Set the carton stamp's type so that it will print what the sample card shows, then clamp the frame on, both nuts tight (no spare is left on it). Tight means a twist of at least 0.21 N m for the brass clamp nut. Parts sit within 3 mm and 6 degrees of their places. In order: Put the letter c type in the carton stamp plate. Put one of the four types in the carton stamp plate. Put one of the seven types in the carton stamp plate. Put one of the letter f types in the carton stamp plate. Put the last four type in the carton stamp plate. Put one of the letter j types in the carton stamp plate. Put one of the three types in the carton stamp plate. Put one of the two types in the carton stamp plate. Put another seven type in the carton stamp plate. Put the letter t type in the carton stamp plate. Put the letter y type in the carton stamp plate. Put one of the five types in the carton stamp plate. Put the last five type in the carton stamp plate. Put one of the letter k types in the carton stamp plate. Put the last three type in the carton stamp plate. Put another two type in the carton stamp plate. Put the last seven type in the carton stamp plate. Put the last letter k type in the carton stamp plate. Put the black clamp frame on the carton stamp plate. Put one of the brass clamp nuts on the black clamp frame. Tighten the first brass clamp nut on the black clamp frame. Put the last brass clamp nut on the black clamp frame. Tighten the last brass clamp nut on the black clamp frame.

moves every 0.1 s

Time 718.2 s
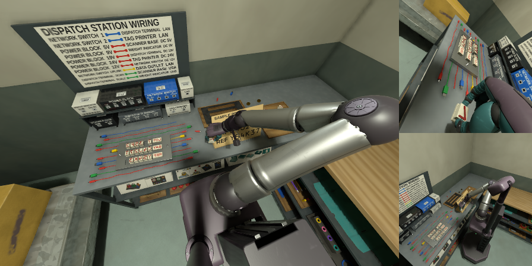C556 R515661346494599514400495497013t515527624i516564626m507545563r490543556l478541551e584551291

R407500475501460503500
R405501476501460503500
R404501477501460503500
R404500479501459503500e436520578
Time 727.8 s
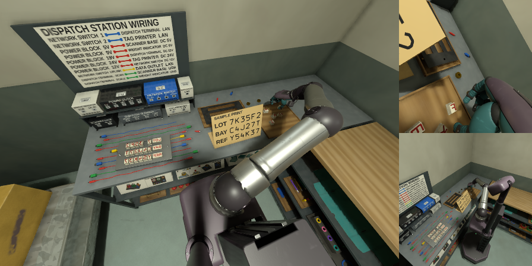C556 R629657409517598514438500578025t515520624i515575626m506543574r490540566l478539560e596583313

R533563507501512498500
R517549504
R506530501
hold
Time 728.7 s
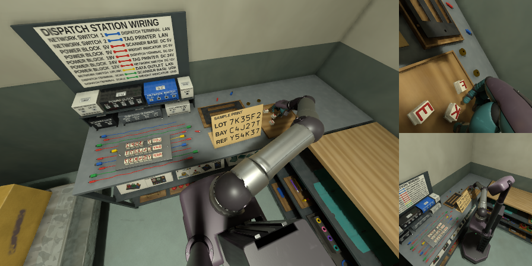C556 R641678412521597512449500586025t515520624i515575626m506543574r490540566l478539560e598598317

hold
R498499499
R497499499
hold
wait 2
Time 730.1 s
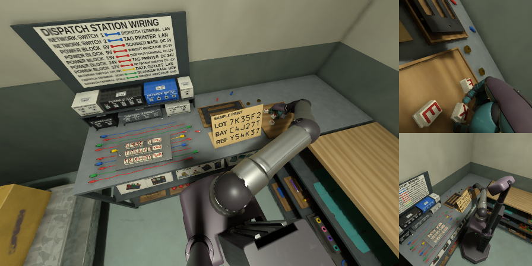C556 R641685412521597512449500586025t515520624i515575626m506543574r490540566l478539560e598602318

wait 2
Rt500504500i500494500
R500500499
Rt500504500i500494500
Rt500504500i500494500
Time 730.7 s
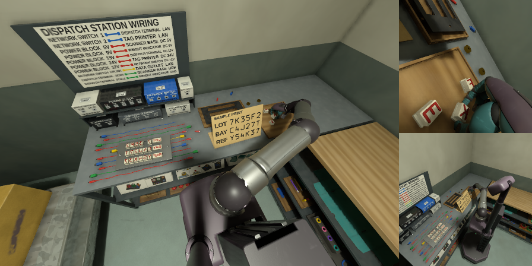C556 R641685412521597512449500586018t515523624i515569626m506543574r490540566l478539560e598603318

Ri500494500
Rt500503500i500494500
Rt500501500i500497499
R499496499t501507499i501492498m500500499r500501499l501501499
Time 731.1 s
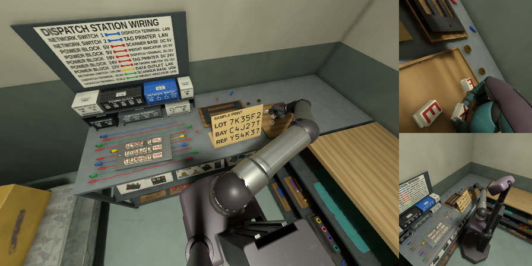C556 R641685412521597512449500586015t515525624i515565626m506543574r490540566l478539560e598603318

R499484499t501514497i502486496m500500497r500500497l501500497
R498469498t501518495i502483494l501500497
R497450498m500500497r500500497l501500497
R493436497t502519495i503483495m500500497r500500497l501500497
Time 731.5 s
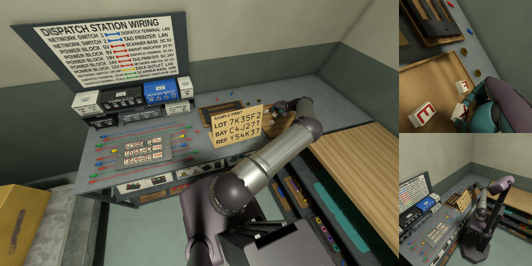C556 R640678412521597512449500586013t515526624i515563625m506544571r490540563l479539557e598598317

R480427494501501500500m500500497r500500497e493442481
R464424489m500500497r500500497l500500498e488429472
R443424483501503500500
R426425478501503500500t501518495i502482494m500500497r500501497l500500498
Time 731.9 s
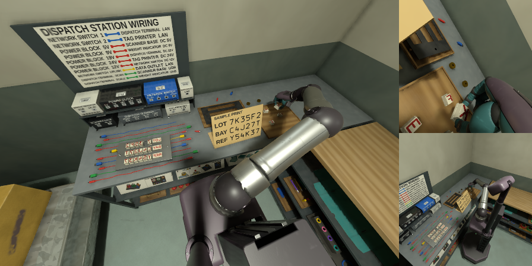C556 R632656410521597513450499586012t515527624i516564626m506544567r490540559l479539554e594577310

R414426475502504499500
R407427474502503499500m500500497l500501498
R406428473502504499500
R406432473501504500500t502518495i503482494m500501498r499501499
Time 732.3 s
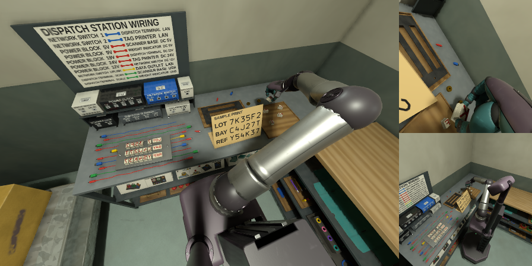C556 R606633404523596514453498588012t515527624i515564626m506544564r491541557l479540552e579550298

R406446474501504500500
R405463475501504500500m500501499r499501499l500501499
R404481476502503500500
R404492476502504499500
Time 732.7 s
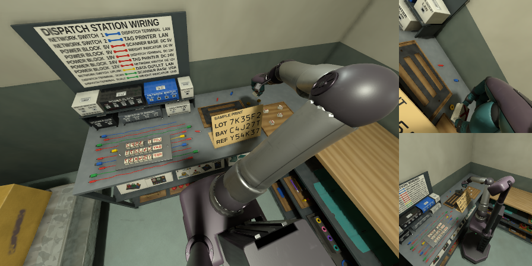C556 R577619397524596515457497590013t515527624i515564626m506545563r490542556l478541551e559535288

R406498474502504499500r500502499l500501500
R406499473502504499500
R408499472502504499500
R409498472
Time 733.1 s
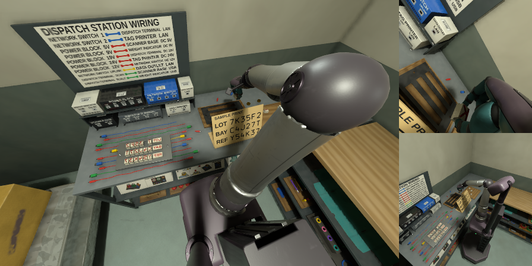C556 R549619390526595516461495592013t515527624i515564626m506545563r490543555l478542551e540528281

R412498474502503500500
R415497475502503500500
R417498476502504500500
R417498477502504500500
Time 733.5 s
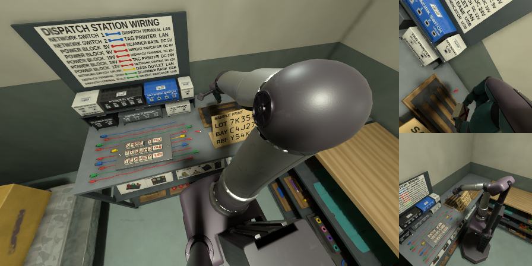C556 R522618383528595517464494593013t515527624i515564626m506545563r490543555l478542551e529527273

R416499477502504499500
R413499476503504499500
R411500476503504499500
R409500476503505500500
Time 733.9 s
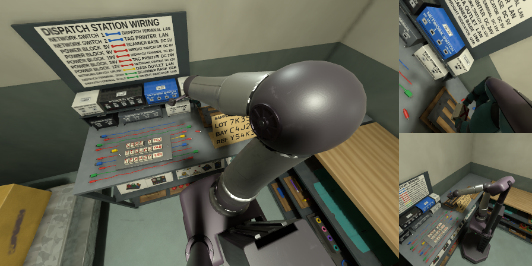C556 R499618377529594517467494594013t515527624i515564626m506545563r490543555l478542551e528527274

R407508476503505500500e493507554
R406522476503504500500
R405539476503504499500
R405555476503504499500
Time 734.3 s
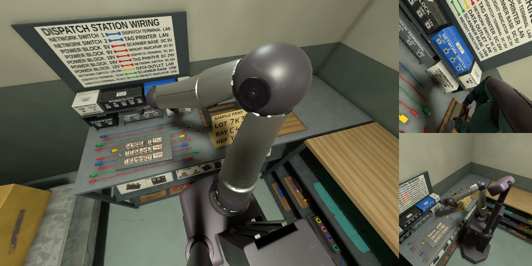C556 R467624369531593518471491595013t515527624i515564626m506545563r490543555l478542551e524530293

R406565475503504499500
R408571473503504499500e415557568
R411572473503504499500e409564552
R412573474502504499500e407571537
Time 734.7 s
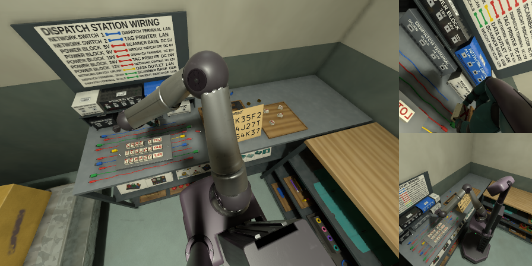C556 R442641363533592518475490596013t515527624i515564626m506545563r490543555l478542551e502545316

R421573477502503499500e412573522
R436575480e424571512
R457568485502501500500e442561506
R476557491
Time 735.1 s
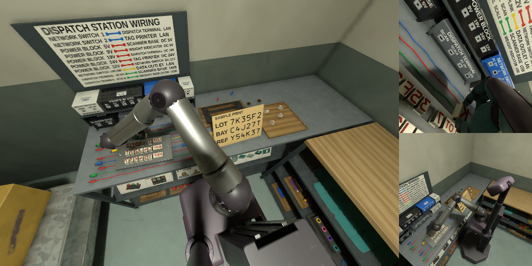C556 R417666357536591519478489597013t515527624i515564626m506545563r490543555l478542551e478566322

R490539496
R497523499
hold
hold
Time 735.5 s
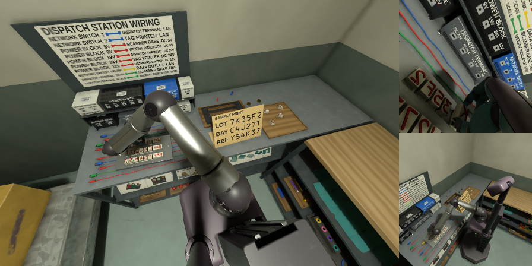C556 R414676356535591520479488597013t515527624i515564626m506545563r490543555l478542551e472573323

hold
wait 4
R503499500500501500500
hold
R503499500
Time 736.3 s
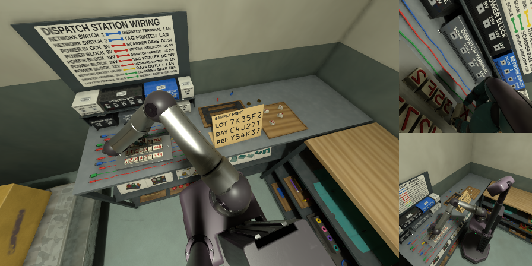C556 R414677356535592519479488597013t515527624i515564626m506545563r490543555l478542551e472573323

hold
hold
R502503500
R501508501500499500500
R501512501
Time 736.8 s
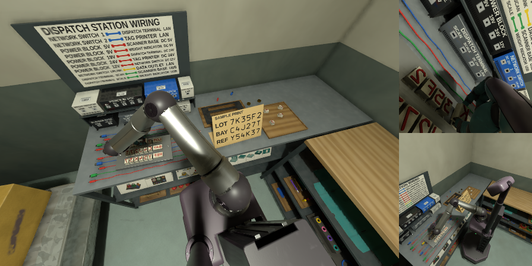C556 R415677356535592519479488597013t515527624i515564626m506545563r490543555l478542551e472574323

R501512501
R501510500
R501508499
R499505497
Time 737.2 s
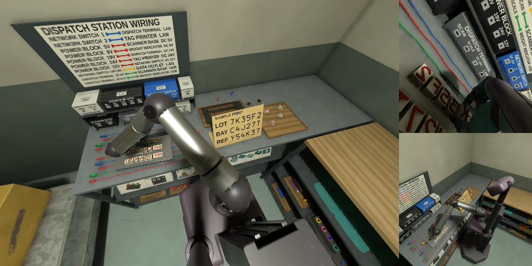C556 R415681357535591519478488597013t515527624i515564626m506545563r490543555l478542551e470576323

R498503495499500501500
R499502496497500504500
R501502498493500506500
R504504501488500510500
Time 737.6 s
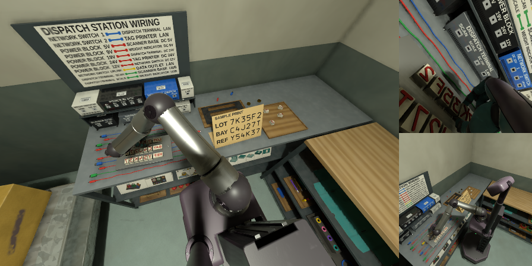C556 R414682356534592518479489597013t514527624i515565626m506545563r490543555l478542551e471576324

R505506503486500511500
R505505503488500509500
hold
hold
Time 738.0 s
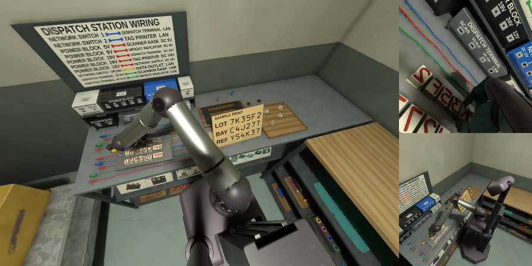C556 R414683357525597507479498598012t514527624i515565626m506545563r490543555l478542551e477574328

hold
R501503499499500501500
hold
hold
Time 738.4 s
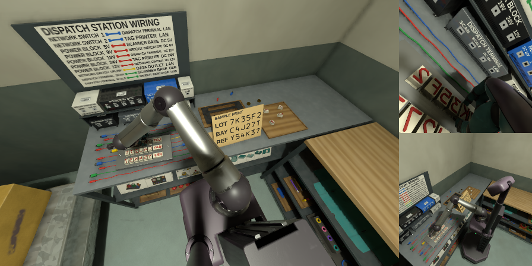C556 R414683357523597505479499598013t515527624i515564626m506545563r490543555l478542551e477574329

Rt501513497i502486496
R501502499t501504499i501495499
Rt500499500i500501500
R501499499t500497500i500504500
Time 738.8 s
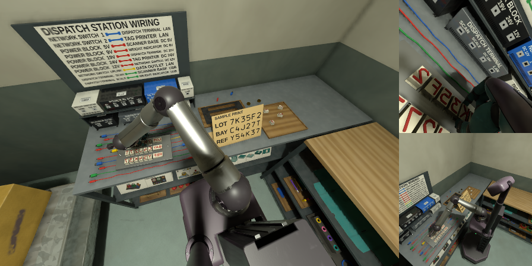C556 R414683357523597505480499598014t514526624i515565626m506545563r490543555l478542551e477574329

R502489498t500496500i500506500e506495502
R502474499t501491500i500512500m500498503r500498504l501498503e511487500
R503455500t500494500m500499506l500499503e518476497
R507442502t500497500i500504500m500500506r500498507l501498505e524467493
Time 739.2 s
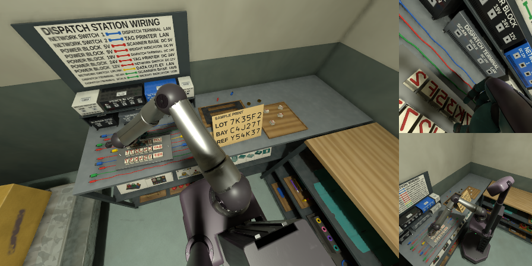C556 R415678356523597505479500598026t515518624i515576626m506544566r490541559l478541553e481570329

R520444508500500501500i500499500m500500506r500500504e533463495
R535454517500500502500t500501500m500500506r500500502l500500502e542463498
R554471528499500504500r500500502l500500502e552465502
R569484537499499505500e559468503
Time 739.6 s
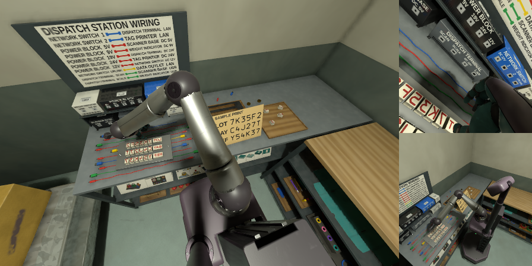C556 R422663361521598505479500598026t515519624i515575626m506544573r490541563l478540557e492559328

R579493543499499506500r500500502e564471502
R585497546499499506500r500500502l501500501e565475500
R589499546498499506500e565478497
R591500545498499506500l500500501e563481494
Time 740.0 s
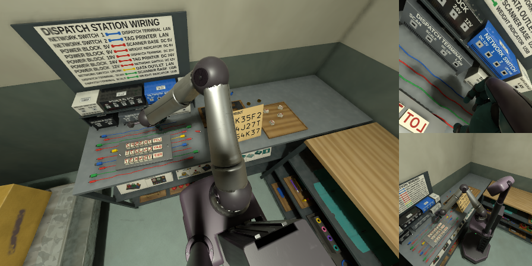C556 R443661372515599504478499598026t515519624i515575626m506544574r490541565l479540558e511551327

R592500544498499506500e561484491
R591499543499500506500r500499501e557488490
R591499543499500507500
R591498543499500507500
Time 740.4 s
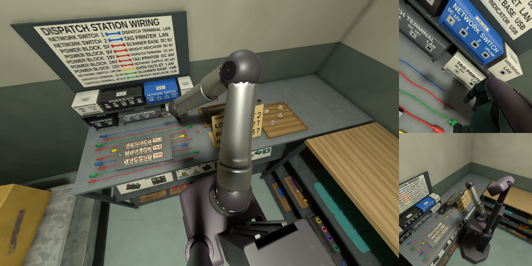C556 R473661388508600502478500597026t515519624i515575626m506544574r490540566l478539559e529546325

R591498543499499507500
R592498543499499506500e554505496
R591498544499499506500e566516500
R591499545499499506500e584531502
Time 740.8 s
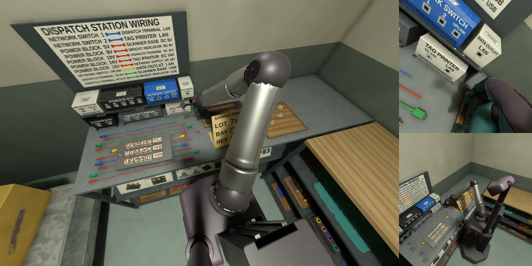C556 R500661400502600501477500597026t515519624i515575626m506544574r490540566l478539559e545547323

R590499546499499507500e597547500
R590500546500499507500e601562497
R589501545500499507500e594572494
R586506543500499506500e580576493
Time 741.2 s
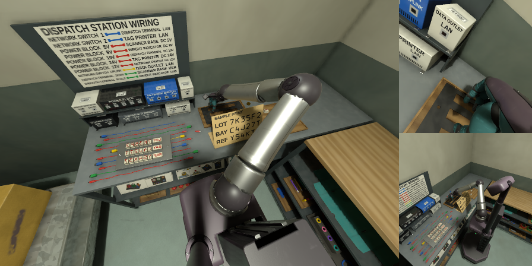C556 R527662414495600499476499597026t515519624i515575626m506544574r490540566l478539559e574563322

R574523536500499505500e559574498
R558540527500500504500e540569504
R537548516e522555509
R519544508500500501500e511539508
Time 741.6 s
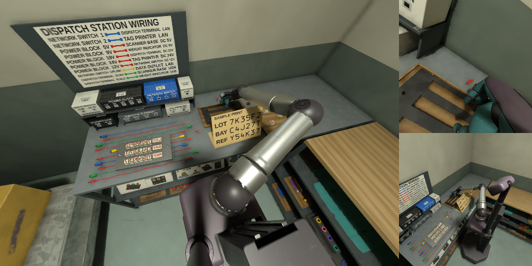C556 R546671424489599499476499597026t515519624i515575626m506544574r490540566l478539559e589585322

R508530502e504522506
Re500509504
R501506499
R500502499
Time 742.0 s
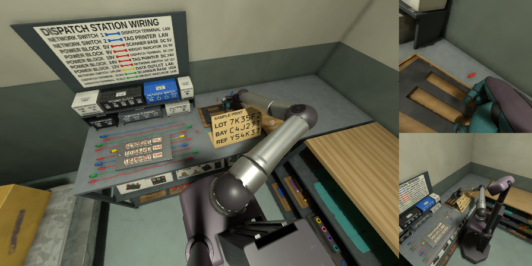C556 R549678425489599498476499597026t515519624i515575626m506544574r490540566l478539559e590590324

hold
hold
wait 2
R498499499
R497499498
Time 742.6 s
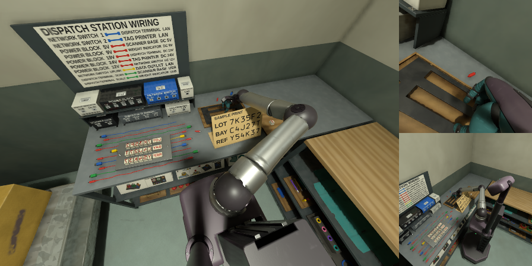C556 R549679425489599499476499597026t515519624i515575626m506544574r490540566l478539559e590590324

hold
hold
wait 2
Re498497501
Re492489504
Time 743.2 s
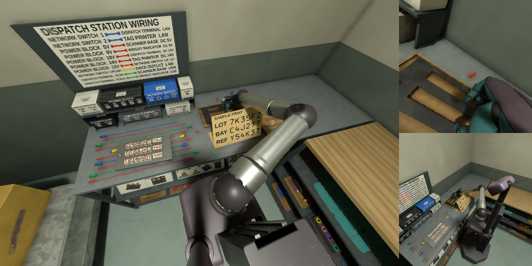C556 R548679425489599499476499597026t515519624i515575626m506544574r490540566l478539559e590589324

Re485480507
Re480476509
Re478475509
Re478477509
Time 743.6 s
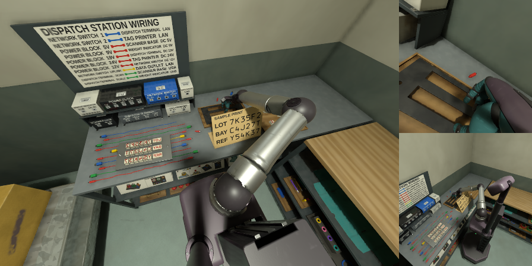C556 R548679425489599498475499597026t515519624i515575626m506544574r490540566l478539559e585583326

Re479479508
Re479482508
Re479484508
Re480485507
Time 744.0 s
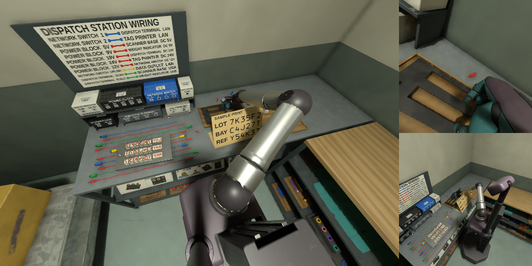C556 R548679425489599499476499597026t515519624i515575626m506544574r490540566l478539559e579577329

Re480486507
Re482488507
hold
hold
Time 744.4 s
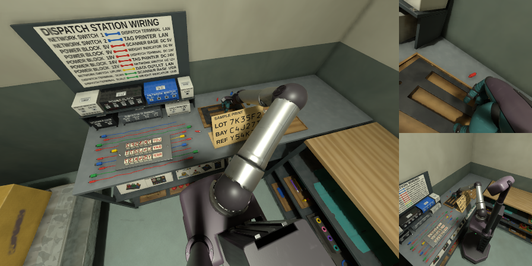C556 R548679425489599499476499597026t515519624i515575626m506544574r490540566l478539559e574573331

hold
R500499499
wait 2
Ri500501500
Rt500494501i501507501m499501506r500500502l501499501
Rt500484501i501517501m498510530r500499517l501497511
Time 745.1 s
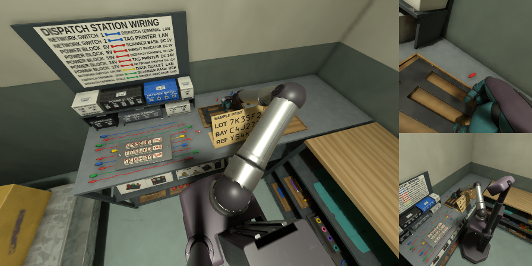C556 R548679425489599499476499597028t515518625i515577626m506544575r490540567l478539559e573573331

Rt500475500i504523500m497537548r498519546l500505533
Rt500476498i504522498m498559541r495548552l496535546
Ri505513497m500544520r498561534l491563531
Rt501493498m501524501r500547508l493554509
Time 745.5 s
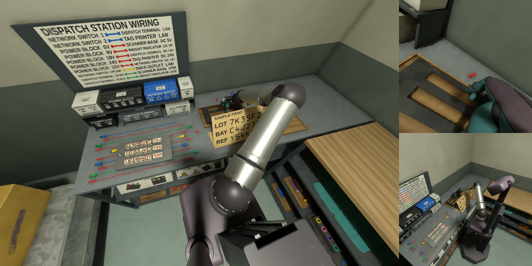C556 R548679425489599499476499597094t515490624i520603625m504596627r486582624l475572609e573573331

Rm500511499r501522499l499526496
Rr500510498l500511495
Rm500504500r500504499l500507496
Rl499506497
